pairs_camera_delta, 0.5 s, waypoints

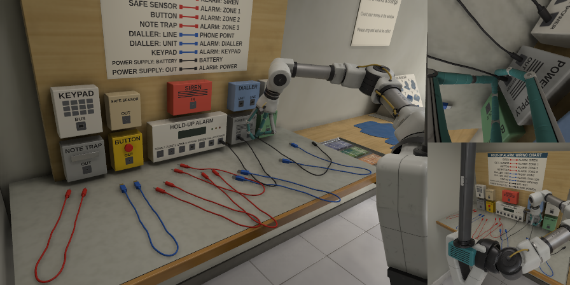R 172 -28 1248, -24 75 62, -51 -64 57, 16, tips 0 -19 167, 10 -10 195, -3 -10 192. Base. Camera 495, 5 -92 -39

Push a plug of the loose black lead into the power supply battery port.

position x=+4 y=+1 z=-6 rotation rx=-0.1 ry=+0.1 rz=+0.0 grip=-1 thumb thumb_x=+0 thumb_y=+0 thumb_z=+0 index index_x=-11 index_y=+1 index_z=-3 middle middle_x=+9 middle_y=-4 middle_z=-4 | base forward=+0 left=+0 turn_left=+0.0
